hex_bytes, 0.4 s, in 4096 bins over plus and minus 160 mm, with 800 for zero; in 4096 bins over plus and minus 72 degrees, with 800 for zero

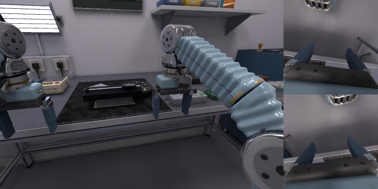R 96 232 393, 0 100 0, -97 0 -22, 94. L -299 233 303, 0 100 0, -97 0 -22, 94. Camera 1093, 0 40 92, 100 0 0

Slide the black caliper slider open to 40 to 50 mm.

8007FF5E38008008000008017F85D8800800800000
